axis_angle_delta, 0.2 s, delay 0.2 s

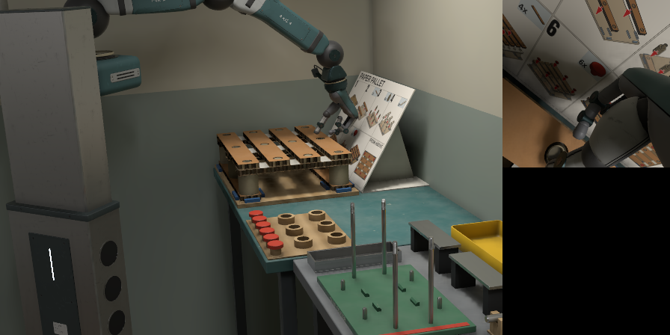R 536 -447 104, -27 36 -89, 57 -69 -45, 25, tips 23 -1 125, 20 38 112, 5 40 64. Base. Camera -1341 -1272 563, 83 49 -25, 49 -87 -6

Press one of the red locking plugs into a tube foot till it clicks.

position: 0.1 -0.2 0.1; rotation: 0.65 -0.73 0.20 0.1; gripper: 2.4; thumb: -0.2 0.1 0.0; index: 0.0 0.0 0.0; middle: 0.0 0.0 0.0
